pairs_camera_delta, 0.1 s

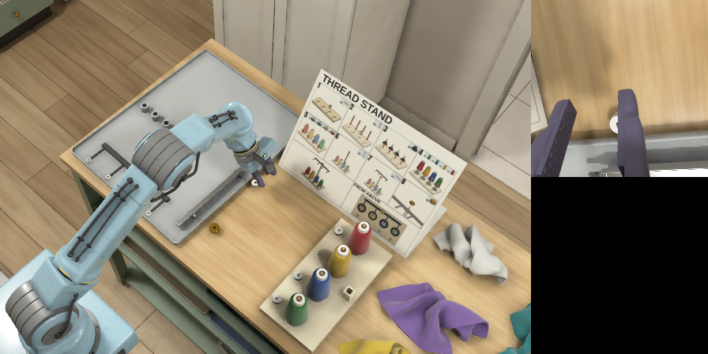R -9 11 1652, 36 73 58, -63 65 -43, 36. Base. Camera 1464, 2 -54 -84

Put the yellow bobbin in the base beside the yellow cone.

position x=-20 y=-12 z=+10 rotation rx=+0.6 ry=+0.0 rz=+1.8 | base forward=+0 left=+0 turn_left=+0.0
